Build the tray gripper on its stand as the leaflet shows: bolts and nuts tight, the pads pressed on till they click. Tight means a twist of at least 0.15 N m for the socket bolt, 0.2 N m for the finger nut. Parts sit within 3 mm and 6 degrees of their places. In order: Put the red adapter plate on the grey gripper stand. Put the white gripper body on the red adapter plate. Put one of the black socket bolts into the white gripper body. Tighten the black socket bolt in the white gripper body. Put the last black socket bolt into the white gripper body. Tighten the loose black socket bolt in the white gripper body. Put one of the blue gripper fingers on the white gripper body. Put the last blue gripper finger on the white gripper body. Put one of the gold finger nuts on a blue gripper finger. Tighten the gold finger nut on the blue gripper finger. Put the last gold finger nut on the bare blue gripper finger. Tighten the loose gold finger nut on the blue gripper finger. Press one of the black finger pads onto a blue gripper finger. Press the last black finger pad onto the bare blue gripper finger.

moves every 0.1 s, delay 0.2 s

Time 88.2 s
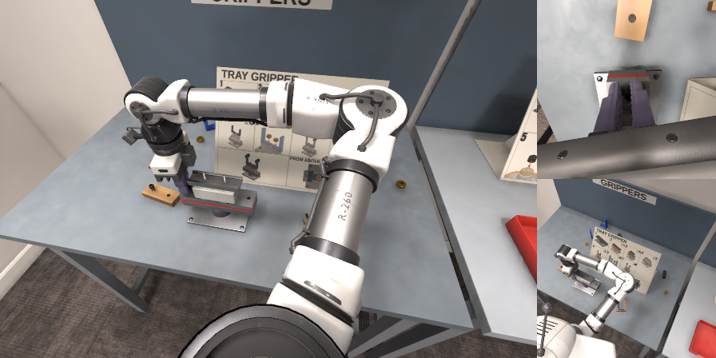C547 R451612347501600500514500599012e538550325

R501500503501536500500
R501500502501533500500
R501500502501521500500
R500500501
R500500501500501500500
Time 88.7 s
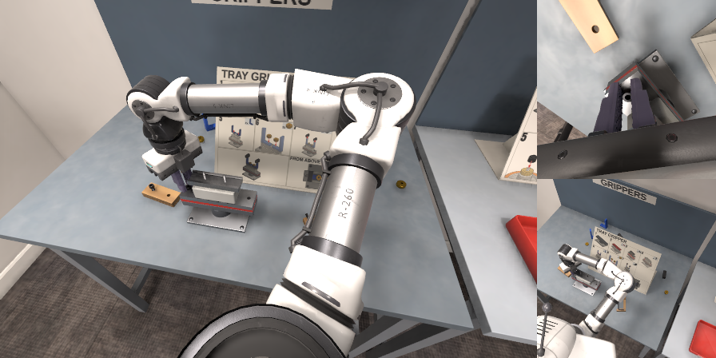C547 R451612348501600500566500575012e538546324

hold
R500500500500500500514
R500500500500500500505
hold
hold
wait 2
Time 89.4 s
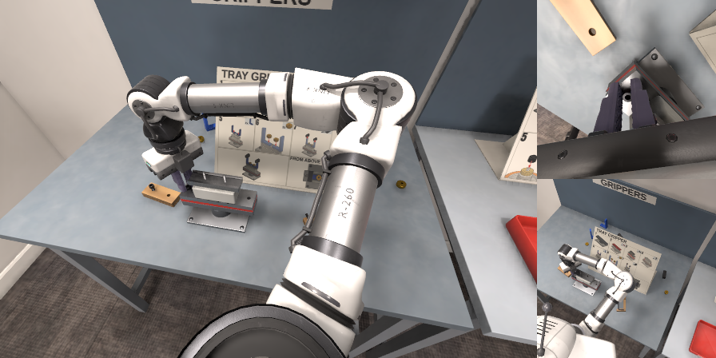C547 R451612348501600500567500574017e538545324

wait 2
R499500499500480500500
R499500498500461500500
R499500498500453500500
R499500498500453500500
R500500497500453500500
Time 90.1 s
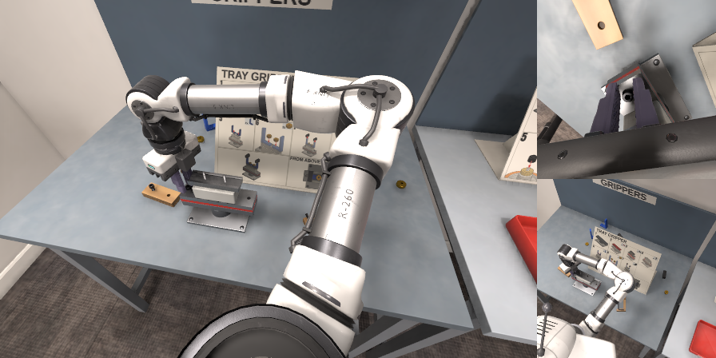C547 R451612347501600500536500593017e538549325

R500500497500456500500
R500500499500472500500
R500500500500489500483
hold
hold
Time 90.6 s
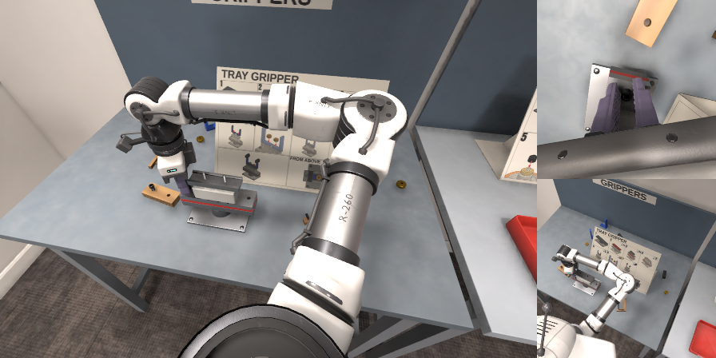C547 R451612346500600500469500595017e539553326

hold
hold
hold
R499500502500515500500
R499500503500530500500
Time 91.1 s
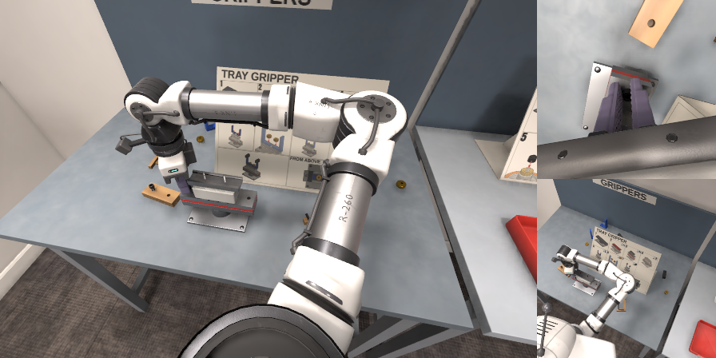C547 R451612346501600500468500595012e539553326

R499500503500536500500
R500500503501536500500
R500500503501536500500
R500500503500536500500
R500500503500536500500
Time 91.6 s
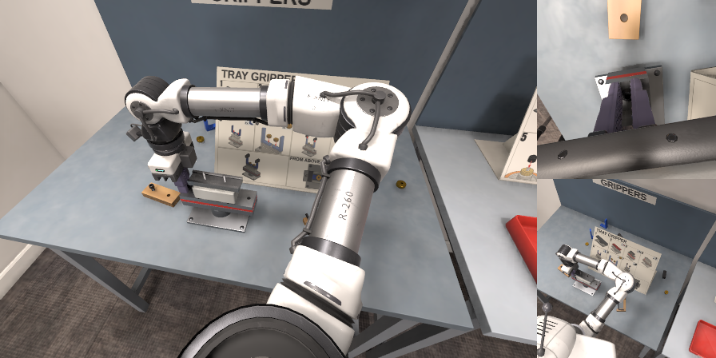C547 R451612347501600500527500596012e538549325

R501500502501534500500
R500500501501521500500
R500500501500508500500
hold
hold
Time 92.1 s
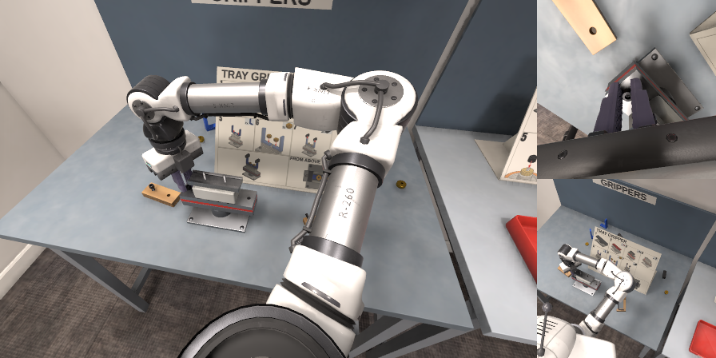C547 R451612348500600500566500575012e538545324

R500500500500500500514
R500500500500500500505
hold
hold
hold
hold
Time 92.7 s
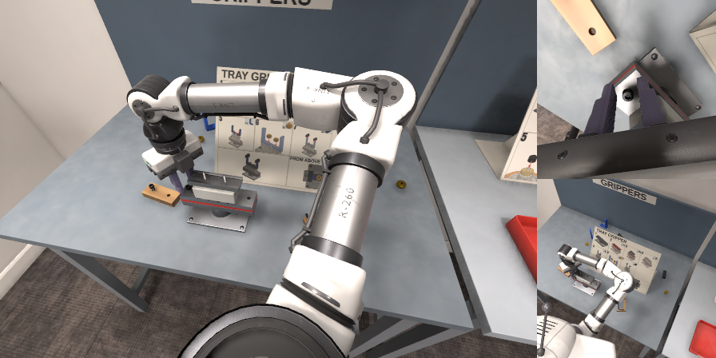C547 R452612348501600500567500575026e538545324

hold
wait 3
R499500500500480500500
R498500499500461500500
R499500497500453500500
R499500497500453500500
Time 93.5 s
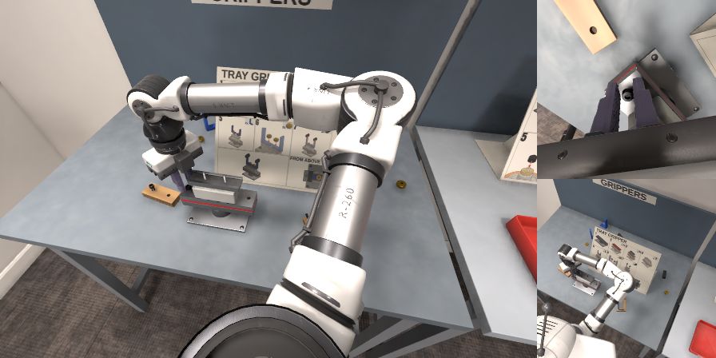C547 R451612348501600500544500590017e538547325

R500500498500453500500
R500501497500456500500
R501500498500472500500
R501500500500490500483
R500500500
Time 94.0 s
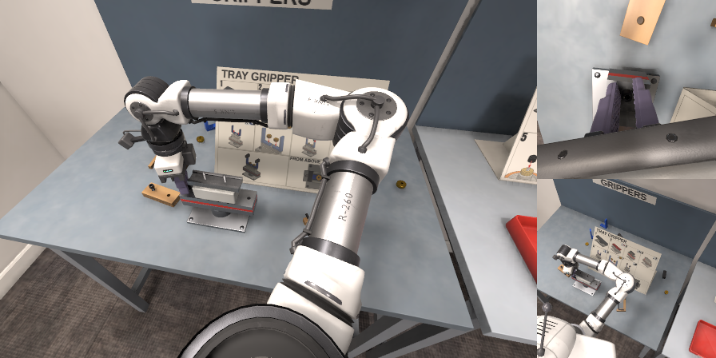C547 R451612346500600500472500596017e539553326

hold
hold
R500500501500500500500
hold
hold
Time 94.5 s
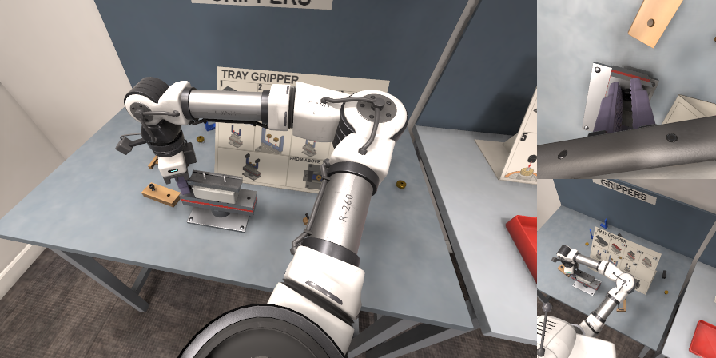C547 R451612346501600500469500595012e539553326

hold
R499500502500514500500
R499500503500529500500
R499500503501535500500
R500501503501536500500e500493498
R500500503501536500500
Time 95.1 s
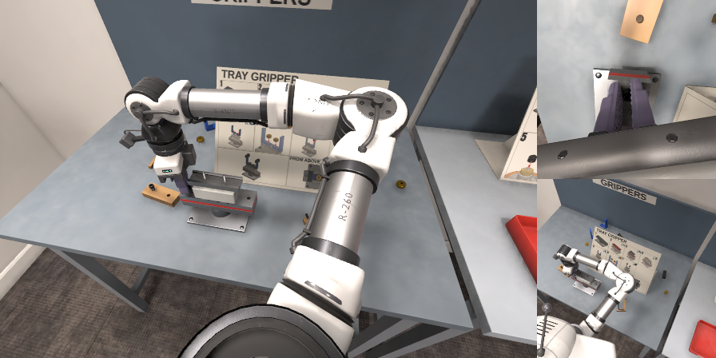C547 R451612347501600500507500600012e538551325

R501500503500536500500
R501500503501536500500
R501501502501534500500
R500501501501521500500
R500501501500508500500
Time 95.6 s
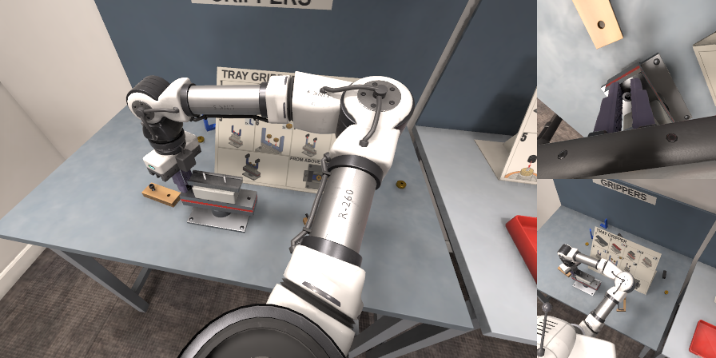C547 R451612348500600500561500579012e538546324

hold
hold
R500500500500499500514
R500500500500499500505
hold
hold
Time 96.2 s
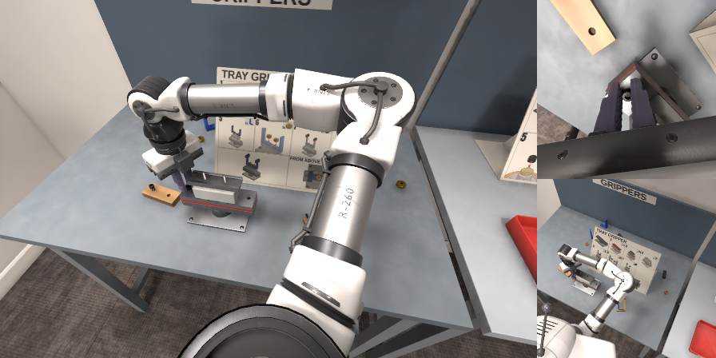C547 R452612348501600500566500575012e538546324

hold
hold
hold
hold
R499500499500481500500
R498500498500462500500
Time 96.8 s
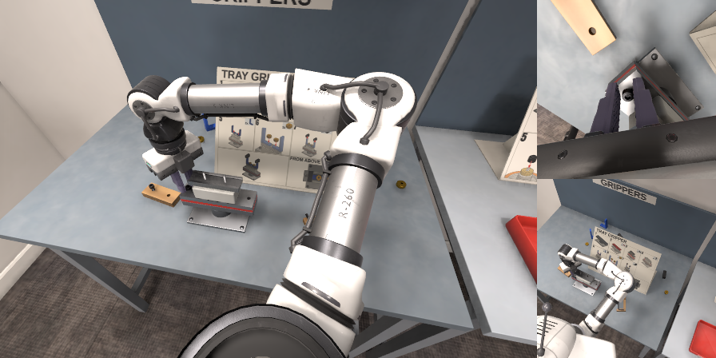C547 R452612348501600500564500577017e538546324

R499501498500453500500
R499501498500453500500
R500500497500453500500
R500500497500456500500
R501500498500472500500
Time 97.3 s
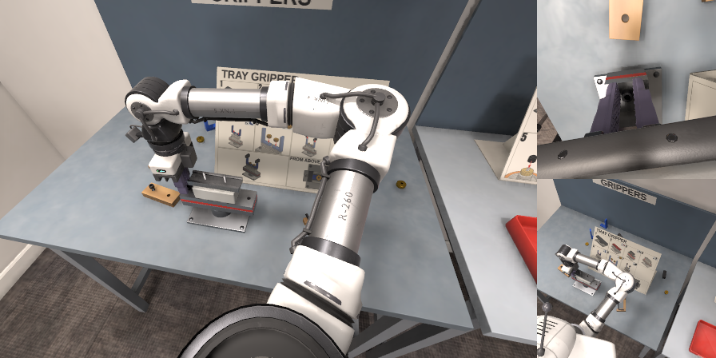C547 R451612347500600500493500600017e539552326

R500500499499489500483
hold
hold
hold
hold
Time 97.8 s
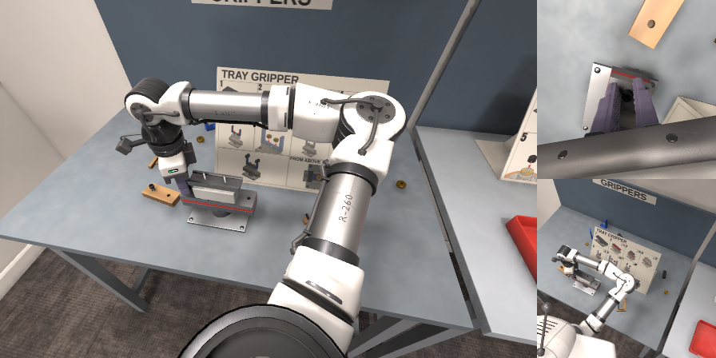C547 R451612346501600499468501595012e539554326

hold
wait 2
R500500502501515500500
R500500503501529500500
R500500503501535500500
R500500503501536500500
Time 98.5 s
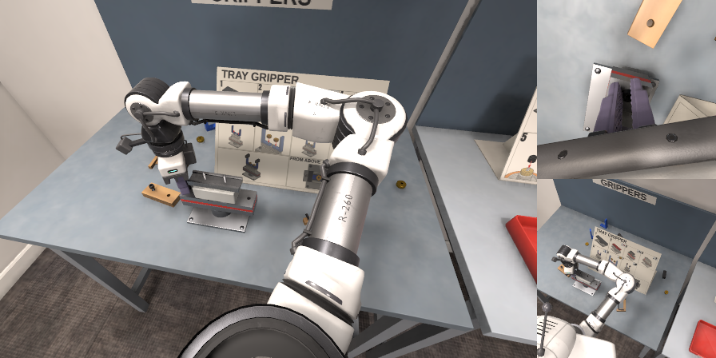C547 R451612346500600500488500599012e539552326

R501500503501536500500
R501499503500535500500
R501499503500535500500
R501499502501533500500
R501499501501521500500
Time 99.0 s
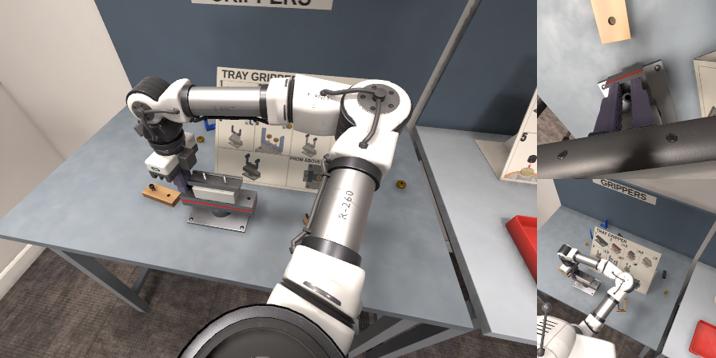C547 R451612348500600499546500589012e538547324

hold
hold
hold
hold
hold
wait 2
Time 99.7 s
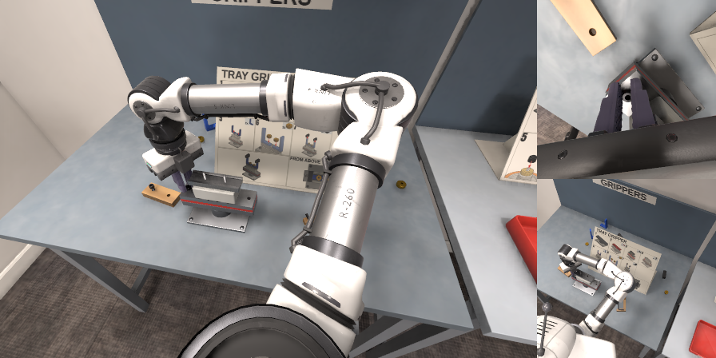C547 R451612348500600500566500575012e538546324

R500498500500500499514
R500498500500500499505
hold
hold
hold
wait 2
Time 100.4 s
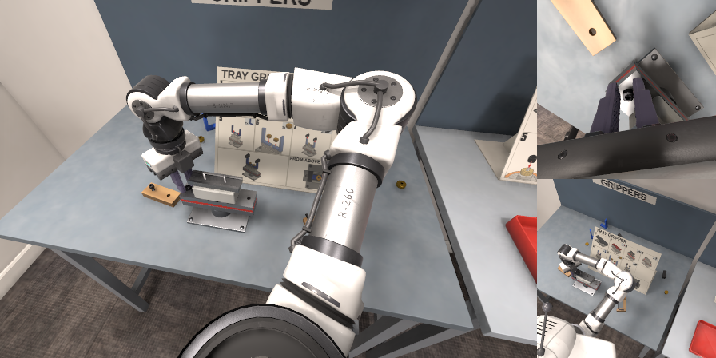C547 R451612348501600500566499575017e538545324

hold
hold
hold
R500501500
hold
R500501500
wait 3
R500500499500481500500
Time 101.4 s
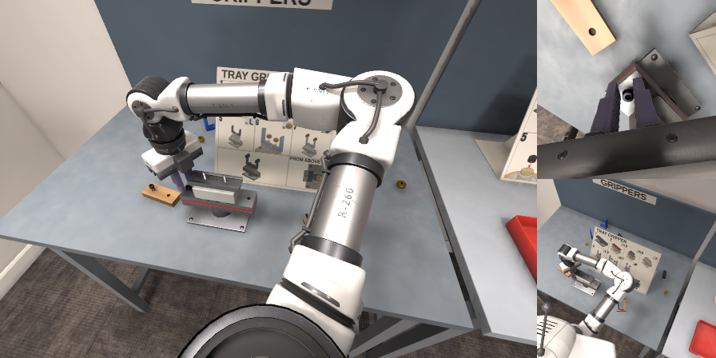C547 R451612348501600500566499575017e538545324

R499500498500462500500
R499500497500453500500
R499500497499453500500
R500500497499453500500
R500501498500456500500
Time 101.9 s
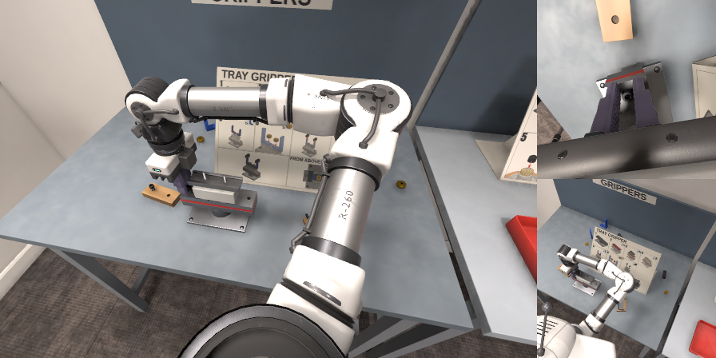C547 R451612347501600500502500600017e538550325

R501500499500472500500
R500500500500489500483
R500500500
hold
hold
